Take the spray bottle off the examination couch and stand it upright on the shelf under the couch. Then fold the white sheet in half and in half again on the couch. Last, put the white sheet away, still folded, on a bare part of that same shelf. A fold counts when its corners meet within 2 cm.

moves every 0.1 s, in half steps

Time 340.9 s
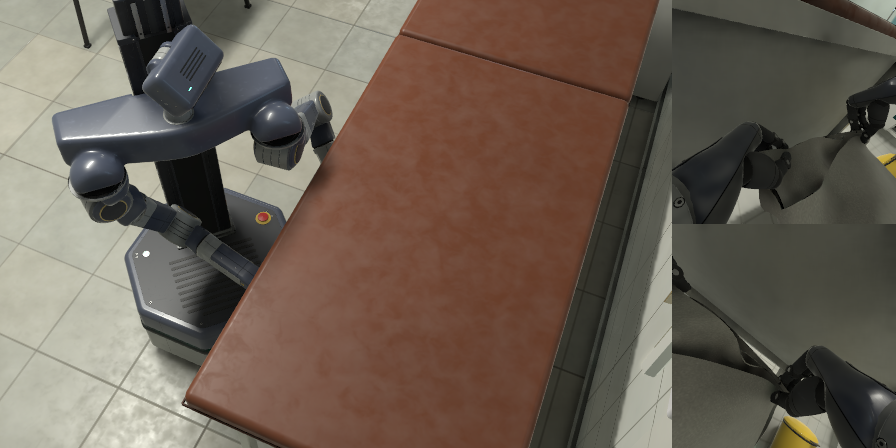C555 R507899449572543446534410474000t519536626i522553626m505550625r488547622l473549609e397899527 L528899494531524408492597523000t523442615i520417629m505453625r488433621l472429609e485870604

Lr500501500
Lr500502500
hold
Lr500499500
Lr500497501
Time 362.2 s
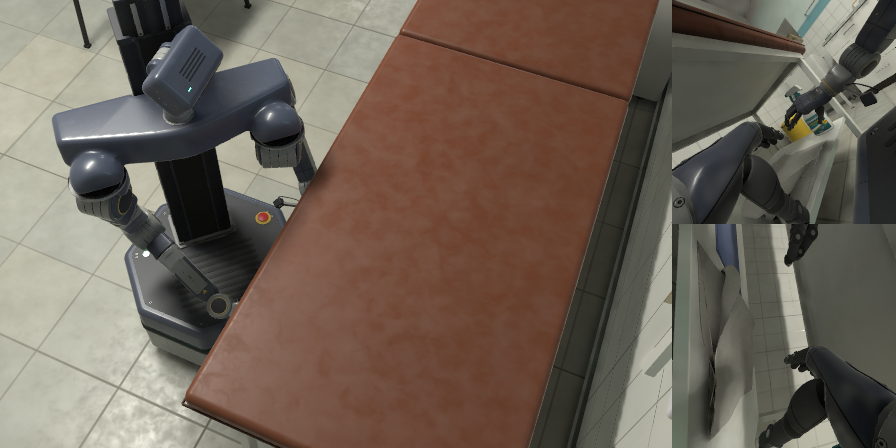C555 R479938463561551440578450537096t515488623i522606624m504606625r488607622l472602604e372904530 L485940523506570429494571570096t515512623i522394624m504394625r487393622l472397603e460860611

R452476518529522493500 L493494510496502499500e482500498
R450476517528522495500e487464566 L493494510e482500498
R449476519527522492500e471468553 L493494510497502501500e484500499
R452476518527522492500 L493494510496500499500e485502497
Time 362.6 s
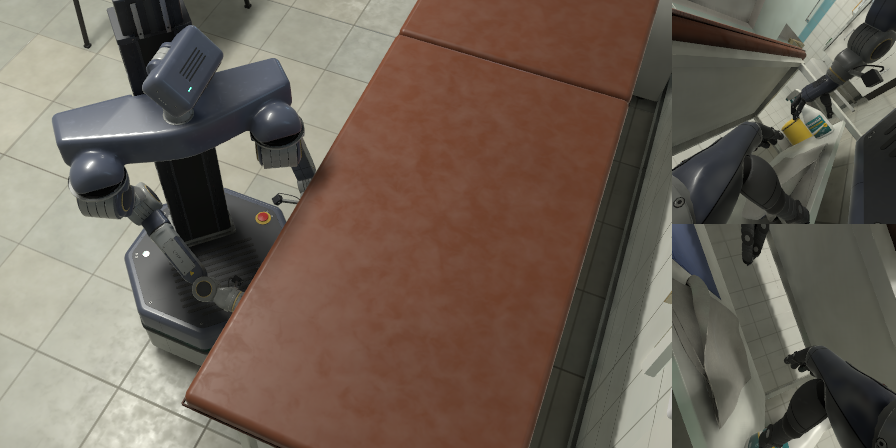C555 R468933467555560442579440512096t515488623i522606624m504606625r488607622l472602604e368897544 L484939525505568427495573568096t515512623i522394624m504394625r487393622l472397603e457860610

R465482513521516495500 L496494507e489500498
R484494506 Le496500499
L500500500500502500500
hold
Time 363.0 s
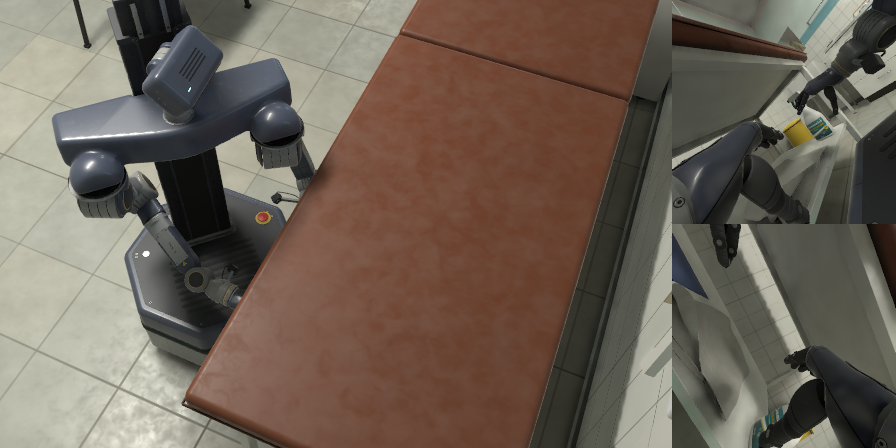C555 R463931468553564444578437501096t515488623i522606624m504606625r488607622l472602604e366893550 L483938526505567426495574567096t515512623i522394624m504394625r487393622l472397603e455860610

hold
hold
hold
hold
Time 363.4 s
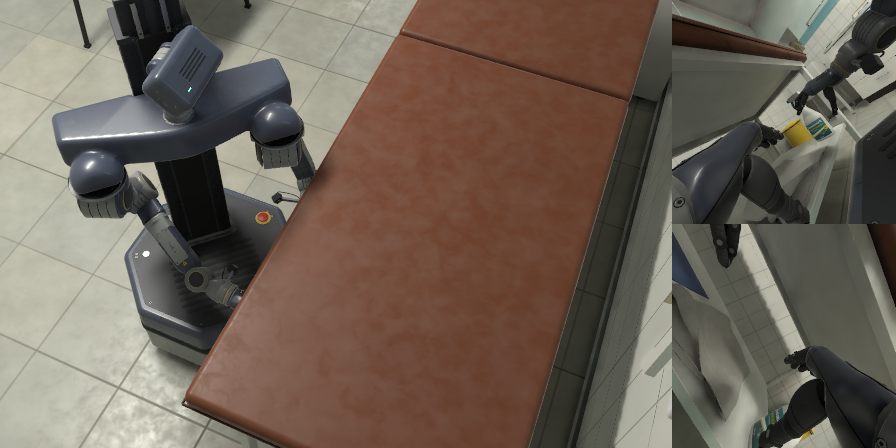C555 R463931469552564444578437501096t515488623i522606624m504606625r488607622l472602603e367893550 L483938526505567426495574567096t515512623i522394624m504394625r487393622l472397603e456860610

hold
hold
R500500500
hold
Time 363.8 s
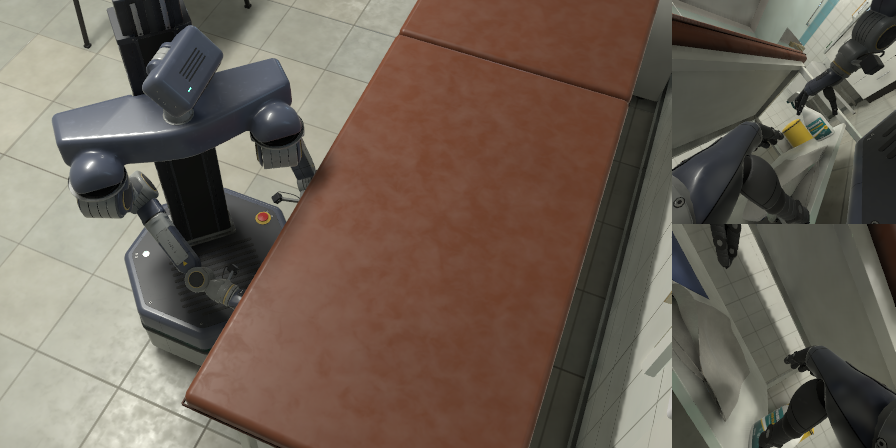C555 R463931469553564444578437501096t515488623i522606624m504606625r488607622l472602603e367893550 L483938526505567426495574567096t515512623i522394624m504394625r487393622l472397603e456860610

hold
hold
hold
hold
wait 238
done
